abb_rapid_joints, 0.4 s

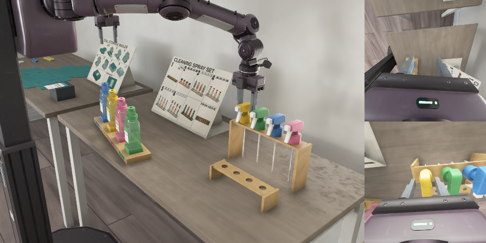R joints 92 43 -124 45 -67 23 -84, 577 -483 219, 0 0 -100, -1 -100 0, 50. L joints 127 58 -132 101 -76 16 27, 477 347 345, 0 0 -100, 98 -19 0, 58. Torso joints 893. Base. Camera -350 -1273 679, 57 72 -40, 78 -63 0
T_ROB_R: MoveAbsJ [92.5,43.3,-123.8,45.1,-67.2,23.3,-83.5], vmax, fine, tool0;
T_ROB_R: g_MoveTo 50.2;
T_ROB_L: MoveAbsJ [126.7,57.9,-132.4,100.7,-76.4,16.4,27.1], vmax, fine, tool0;
T_ROB_L: g_MoveTo 58.0;
Set_torso [893.1];
Set_base [0.0,0.0,0.0];

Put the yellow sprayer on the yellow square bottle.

T_ROB_R: MoveAbsJ [91.4,43.4,-122.0,44.3,-67.8,22.3,-84.7], vmax, fine, tool0;
T_ROB_L: MoveAbsJ [126.5,57.9,-132.5,100.7,-76.2,16.3,27.1], vmax, fine, tool0;
Set_torso [894.4];
Set_base [0.1,0.0,0.0];
